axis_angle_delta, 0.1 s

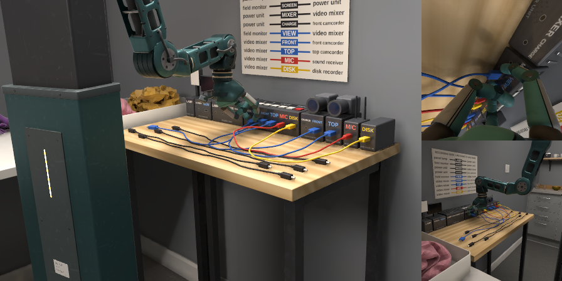R 502 -68 39, 54 -23 -81, 76 -28 59, 37, tips 0 29 107, 24 14 155, -20 12 152. Base. Camera -724 -786 355, 79 55 -26, 56 -83 -5

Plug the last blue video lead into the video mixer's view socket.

position: 0.0 0.0 0.0; gripper: 3.4; thumb: 0.0 0.0 -0.1; index: -0.3 -0.1 -0.2; middle: 0.2 -0.1 0.0
base: 0.0 0.0 0.0
